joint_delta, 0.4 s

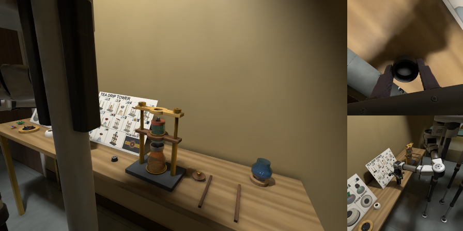R joints -111 79 107 124 108 83 114, 495 275 40, 0 0 -100, 77 -64 0, 44. Torso joints 658. Base. Camera -72 -369 432, 92 26 -28, 29 -96 6

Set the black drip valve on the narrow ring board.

R510543421552421548459489 T497 B500500500
